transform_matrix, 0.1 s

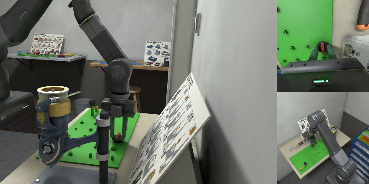R 582 -38 28, 0 0 -100, 100 2 0, 31. Base. Camera 747 -768 373, -13 96 -25, 99 15 5
matrix: -0.017 1.000 0.002 0.582 1.000 0.017 0.001 -0.038 0.001 0.002 -1.000 0.028; gripper: 0.031
base: 0.000 0.000 0.000

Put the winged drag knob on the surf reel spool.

gripper: 0.007
